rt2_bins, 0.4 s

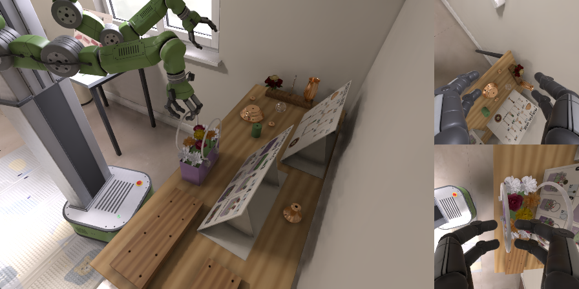R 584 -4 1006, 12 -1 -99, 97 -21 12, 25, tips 18 -21 131, 18 20 131, -18 20 131, -18 -20 130. L 510 537 1100, 53 41 -74, 58 47 67, 95, tips 18 56 147, 18 -55 147, -18 -55 147, -18 56 147. Base. Camera 851 -642 1535, -16 70 -70, 97 24 2

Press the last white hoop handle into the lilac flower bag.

0 128 128 136 128 128 128 183 128 123 128 128 133 128 128 132 128 128 123 128 128 128 128 128 128 128 62 128 128 128 128 128 128 128 128 128 128 128 128 128 128 128
